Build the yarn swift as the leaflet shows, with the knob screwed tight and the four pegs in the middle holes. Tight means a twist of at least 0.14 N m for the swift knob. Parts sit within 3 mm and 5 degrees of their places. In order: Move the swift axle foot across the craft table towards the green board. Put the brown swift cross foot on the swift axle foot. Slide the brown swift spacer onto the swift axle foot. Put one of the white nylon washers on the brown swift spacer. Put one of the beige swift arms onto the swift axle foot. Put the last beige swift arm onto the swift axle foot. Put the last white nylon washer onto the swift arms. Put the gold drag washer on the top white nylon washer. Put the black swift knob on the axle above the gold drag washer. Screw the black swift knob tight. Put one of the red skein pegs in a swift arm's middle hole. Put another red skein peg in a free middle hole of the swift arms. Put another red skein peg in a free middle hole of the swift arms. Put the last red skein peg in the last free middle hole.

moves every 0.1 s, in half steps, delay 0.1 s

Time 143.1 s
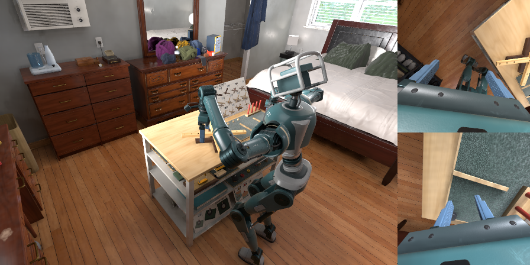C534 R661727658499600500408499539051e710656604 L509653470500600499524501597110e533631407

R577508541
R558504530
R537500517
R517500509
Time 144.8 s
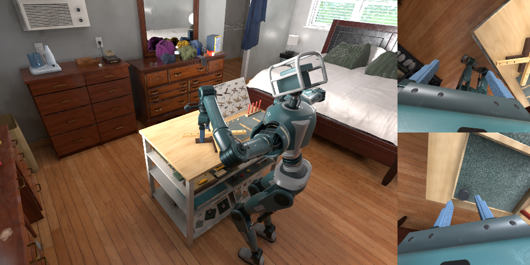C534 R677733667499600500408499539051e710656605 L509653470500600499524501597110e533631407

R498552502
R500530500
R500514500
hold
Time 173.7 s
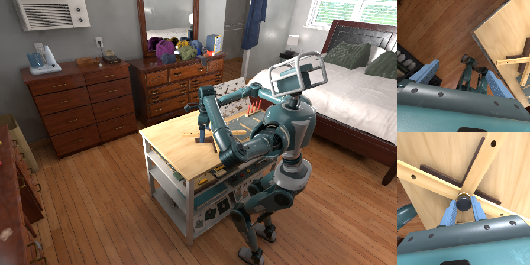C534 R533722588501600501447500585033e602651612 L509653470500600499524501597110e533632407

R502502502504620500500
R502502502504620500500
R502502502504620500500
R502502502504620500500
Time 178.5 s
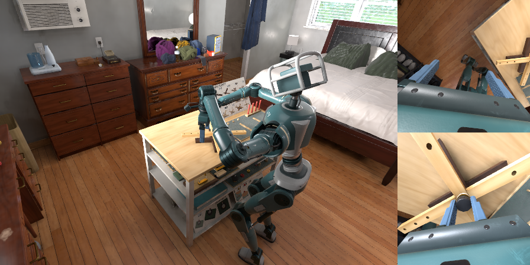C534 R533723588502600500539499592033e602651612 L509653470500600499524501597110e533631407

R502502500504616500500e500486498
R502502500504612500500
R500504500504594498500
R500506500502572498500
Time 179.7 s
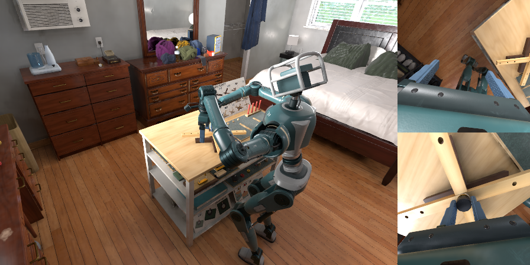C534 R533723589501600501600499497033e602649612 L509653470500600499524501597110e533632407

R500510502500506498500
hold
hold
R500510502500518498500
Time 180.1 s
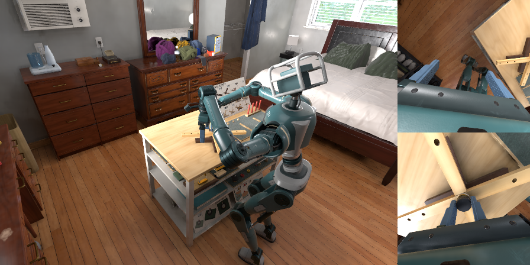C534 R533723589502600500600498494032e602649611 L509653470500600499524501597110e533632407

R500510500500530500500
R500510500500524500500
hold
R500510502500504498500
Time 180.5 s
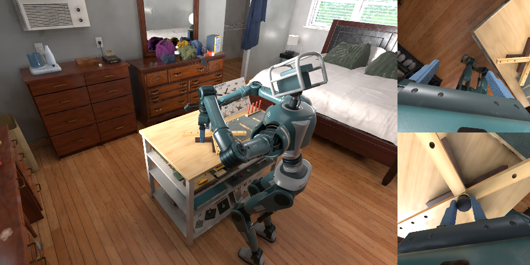C534 R533723589501600500598499481032e602649611 L509653470500600499524501597110e533632407

hold
hold
R502506502
R502504502500502500514
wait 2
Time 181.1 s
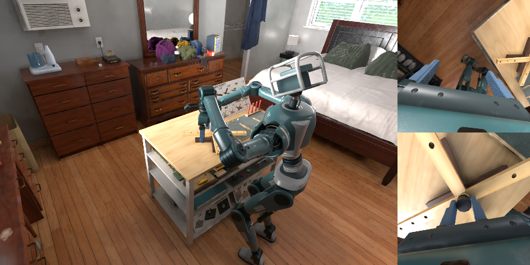C534 R534724589502600500598498480042e602649611 L509653470500600499524501597110e533632407

hold
R498494498
R500468498
R500442498
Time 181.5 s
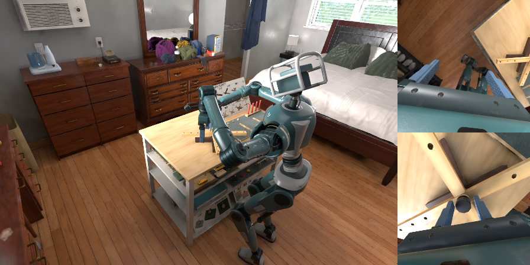C534 R533723589502600500598498480046e602648611 L509653470500600499524501597110e533632407

R502434498
R500444500
R500468502
hold
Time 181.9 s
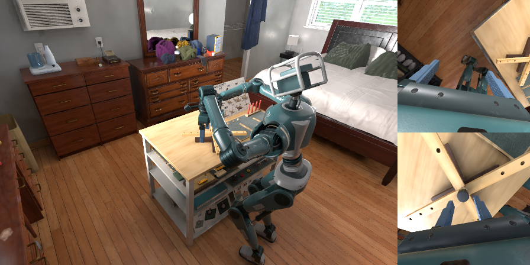C534 R533710589501600500598499480046e603642612 L509653470500600499524501597110e533632407

R500500500
hold
B500500501
B498496510
B493487525
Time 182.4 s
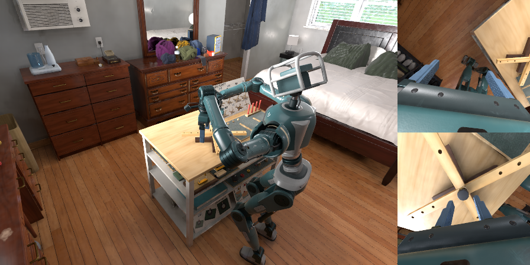C534 R533710589502600500598498480046e603642612 L509653470500600499524501597110e534632406

B489478542
B486472553
B486470559
B486471557
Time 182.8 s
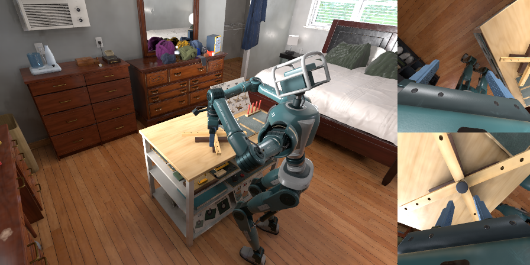C534 R532710581502600501600498493046e597642613 L523653460500600499511501599110e559632399

B488475549
B491482534
B496492517
R498502500
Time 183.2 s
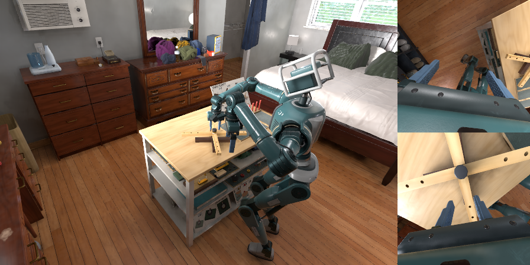C534 R532710573501600501600499505046e593642613 L539653452500600499499501600110e578632397

hold
hold
hold
hold
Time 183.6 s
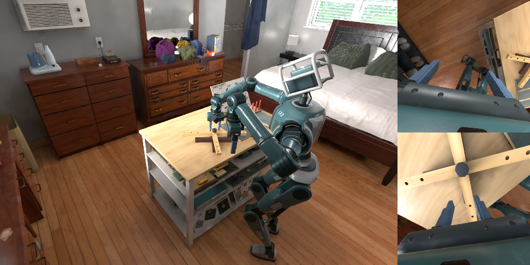C534 R531710573501600501600499506046e593642613 L538653451500600499499501600110e577632396

hold
R524500528500500500488
R548500559
R564498578
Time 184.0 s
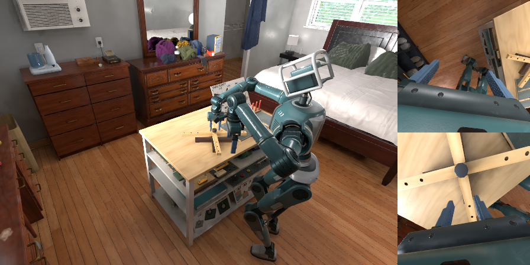C534 R535710576501600501600499505039e598642619 L538653451500600499499501600110e577632396

R568496582500498500500
R570498579
R569504575
R569502577500498498500
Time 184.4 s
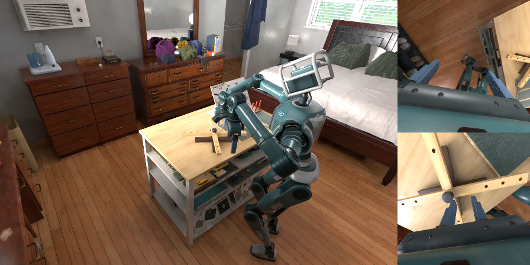C534 R549710593501600501600499506034e614641633 L538653451500600499499501600110e577632396

R570496581
R572494583
R574494583500498500500e597502535
R572494587e600504529
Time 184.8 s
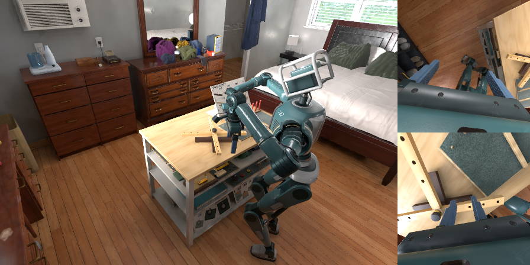C534 R564709610501600500600499507034e634642642 L538653451500600499499501600110e577632396

R572496591e598510521
R574500589
R574502585
R572502583500498498500
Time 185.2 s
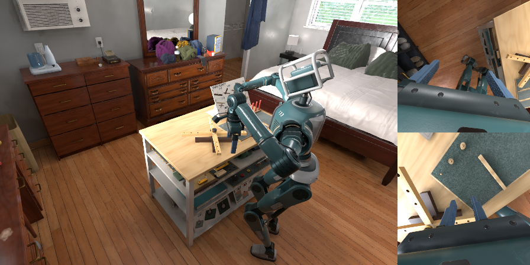C534 R579709629501600500600499508034e655646645 L538653451500600499499501600110e577632396

R570500583
R570498583500498500500
R568496586
R570496591
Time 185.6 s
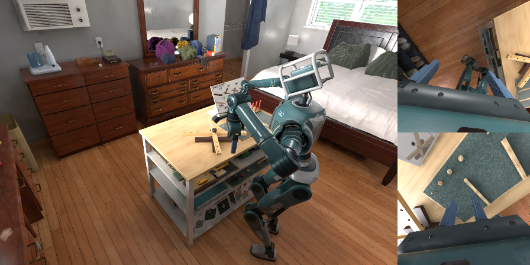C534 R594709647501600500600499510034e671651644 L538653451500600499499501600110e577632396

R570496591
R574500589
R574500585502498500500
R572500585
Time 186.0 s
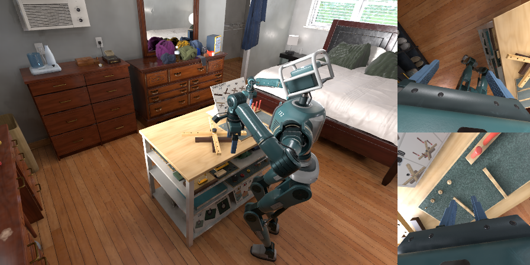C534 R608708663501600500600499510034e680654642 L538653451500600499499501600110e577632396

R570498589
R572498589500498498500
R574498587
R574498585
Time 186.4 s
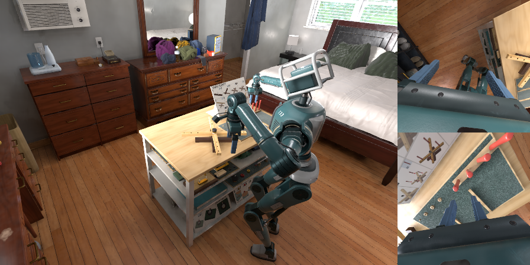C534 R625708684501600500599499512034e686655640 L538653451500600499499501600110e577632396

R572498583
R568496584502498500500
R564498578
R548516557
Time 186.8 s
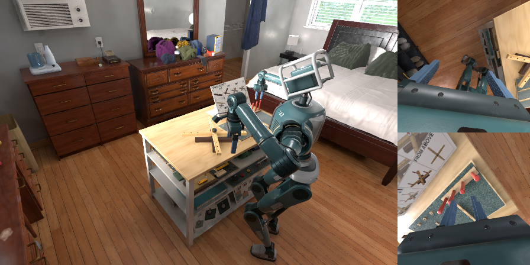C534 R640707702501600500599499512034e684654641 L538653451500600499499501600110e577632396

R531532536
R513526517
hold
hold
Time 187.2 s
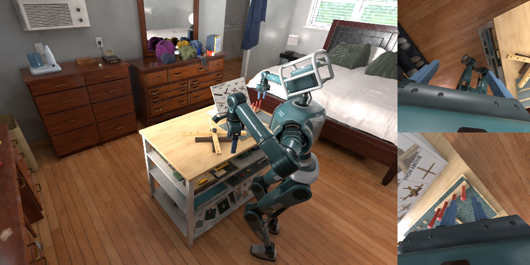C534 R646712708501600500599499512034e681654641 L538653451500600499499501600110e577632396

R500500500500500500500
R500500500
R500504500
R500530500
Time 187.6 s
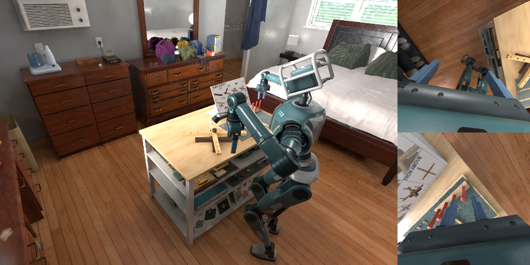C534 R646712708501600500599499513034e681654641 L538653451500600499499501600110e577632396

R502560500
R500572498
R500570498
R500560498
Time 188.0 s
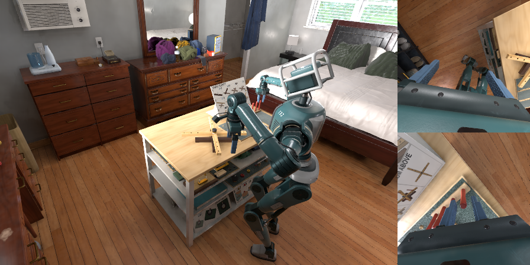C534 R646724708501600500599499512034e679655642 L538653451500600499499501600110e577632396

R500548498500500502500
R500530500
R500514500
R500504500
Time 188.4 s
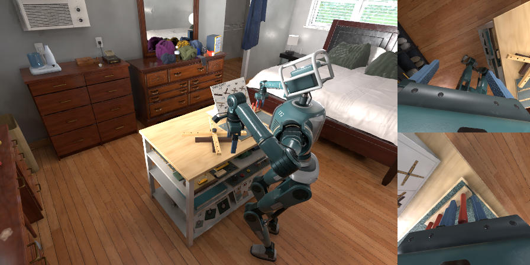C534 R646732708500600500599500512034e677656643 L538653451500600499499501600110e577632396

hold
hold
R500500500500500500466
hold
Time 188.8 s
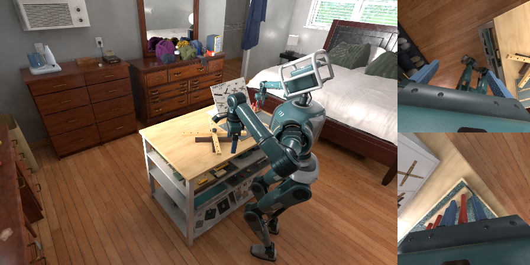C534 R646733708500600500599500512031e678656643 L538653451500600499499501600110e577632396

hold
hold
hold
hold
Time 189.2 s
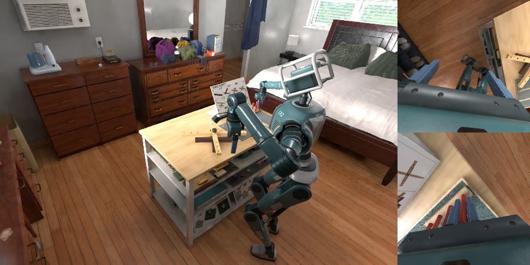C534 R646733708500600500599500512013e678656643 L538653451500600499499501600110e577632396

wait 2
R502460500
R502420500
R502394500
R500390498
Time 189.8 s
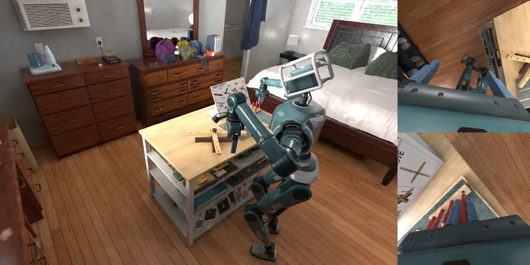C534 R646719708500600500599500513013e682655641 L538653451500600499499501600110e577632396

R493392486
R484400467
R466426442500496498500
R451452423500492498500
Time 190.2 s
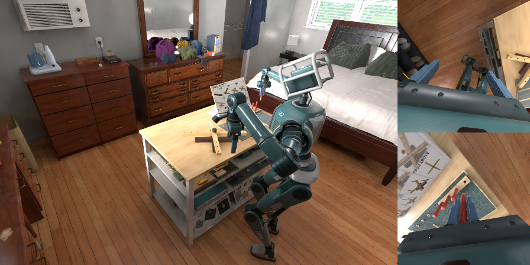C534 R643699701500600501599500513013e686654640 L538653451500600499499501600110e577632396

R440480408498492500500e523512488
R437498398498494500500e519512489
R437510396498494500500e515508491
R437512396498494500500e508504493
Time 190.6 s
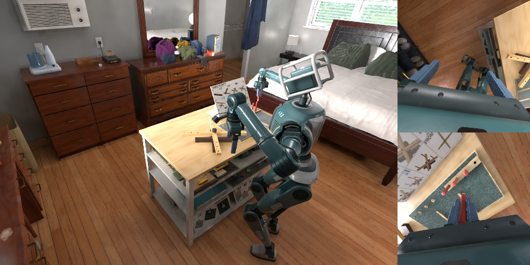C534 R632697684501600501598499518013e690656638 L538653451500600499499501600110e577632397

R439514398496494500500
R441514400498494500500
R441514400498492500500
R439512402498492502500
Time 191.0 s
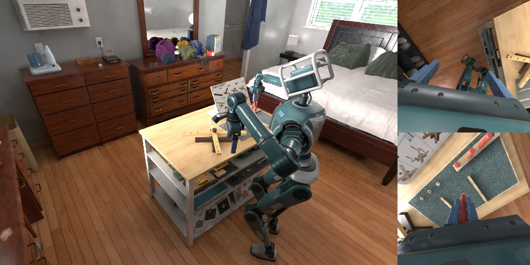C534 R618700661501600501597499523013e689656638 L538653451500600499499501600110e577632396

R439512402498494502500
R439512400498494500500
R443512402498494500500
R443510402498494500500
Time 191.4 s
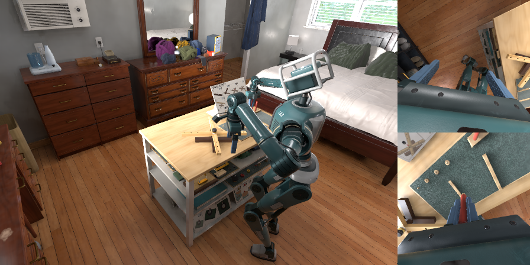C534 R605702640501600501596499527013e681653642 L538653451500600499499501600110e577632396

R443512400498494500500
R443512396498492500500e419480518 Le500500500
R439512398500492500500e407476514
R437508400500494500500e396478509
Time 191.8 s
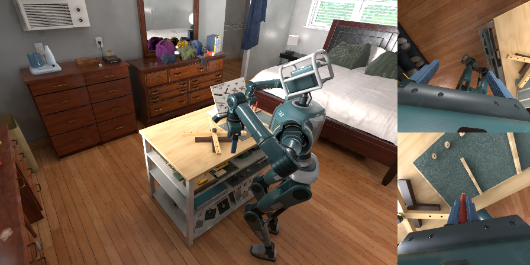C534 R593704619501600501595499532013e664650645 L538653451500600499499501600110e577632396

R439510402498494500500e394482501
R443510404498494502500
R448510411500494502500
R451512423500494500500
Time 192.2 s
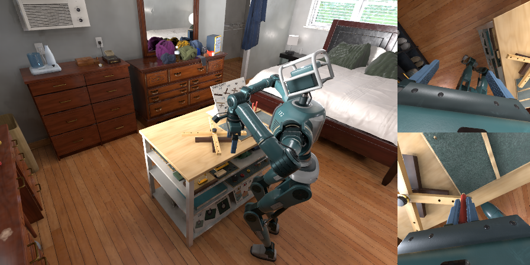C534 R581706599500600501593499536013e641646644 L538653451500600499499501600110e577632396

R464530448
R480544471
R493534488
hold
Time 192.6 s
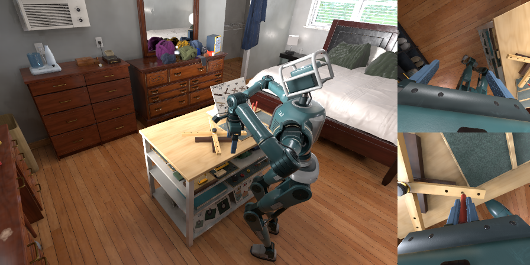C534 R576713591501600500593499538013e630649641 L538653451500600499499501600110e577632396

hold
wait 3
R500498502
hold
hold
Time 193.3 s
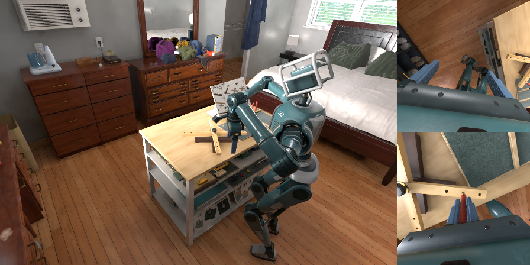C534 R576713591501600500593499538013e631649642 L538653451500600499499501600110e577632396

hold
R498508498
R498514498
R498514498500504500500
R500510498500512500500
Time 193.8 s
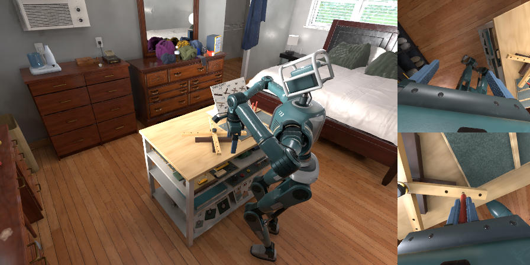C534 R575715591501600500593499537013e630650641 L538653451500600499499501600110e577632396

R500506500500524500500
R500504502500532500500e500496500
R500502500500538500500
R500502498500538500500
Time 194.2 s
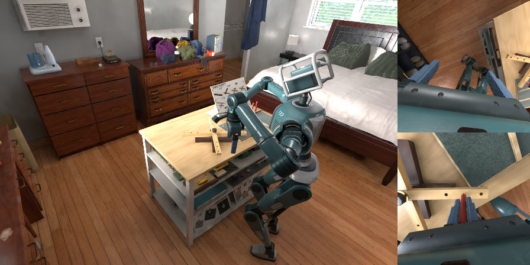C534 R575716591501600500598499520013e630649641 L538653451500600499499501600110e577631396

R502504498500538500500
R502504500500536500500
R500508502500530500500
R498512502500524500500
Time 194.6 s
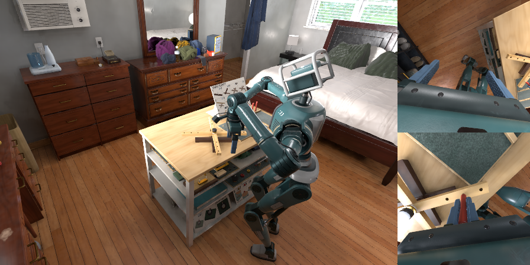C534 R576717591501600500600499492013e630650641 L538653451500600499499501600110e577631396

R498510500500514500500
hold
hold
hold
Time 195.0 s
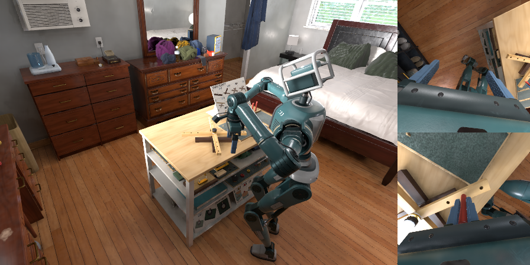C534 R575719591501600500599499484013e630651641 L538653451500600499499501600110e577631396

hold
R500504500
R500510500500500500514
hold
hold
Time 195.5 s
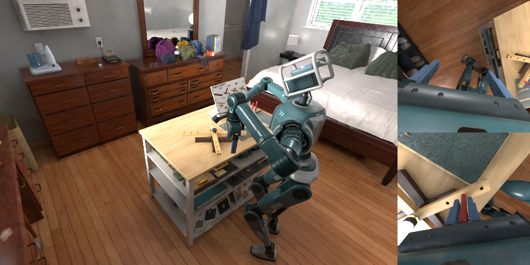C534 R576720591501600500599499484027e629652641 L538653451500600499499501600110e577631396

hold
R500494500
R500460500
R498422500e506462500
